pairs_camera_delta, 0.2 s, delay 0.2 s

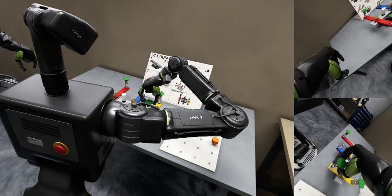R 10 14 859, -7 85 53, -94 -22 24, 36, tips 15 20 124, 24 71 125, 6 72 125, -10 41 62, -21 39 56. L -591 -154 919, -6 85 53, -56 41 -72, 20, tips 15 -22 124, 15 -71 125, 7 -44 74, -10 -40 66, -21 -39 60. Base. Camera 660, 6 -85 -53

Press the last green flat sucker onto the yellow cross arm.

R: position x=+1 y=+2 z=+1 grip=-15 thumb thumb_x=+1 thumb_y=+5 thumb_z=+0 index index_x=+0 index_y=-2 index_z=+0 middle middle_x=+0 middle_y=-2 middle_z=+0 ring ring_x=+0 ring_y=+0 ring_z=+0 little little_x=+0 little_y=+0 little_z=+1 | L: position x=+0 y=+0 z=+0 rotation rx=+0.1 ry=+0.0 rz=+0.0 grip=-1 thumb thumb_x=-1 thumb_y=+0 thumb_z=+0 index index_x=+0 index_y=+0 index_z=+0 middle middle_x=+0 middle_y=+0 middle_z=+0 ring ring_x=+0 ring_y=+0 ring_z=+0 little little_x=+0 little_y=+0 little_z=+0 | base forward=+0 left=+0 turn_left=+0.0
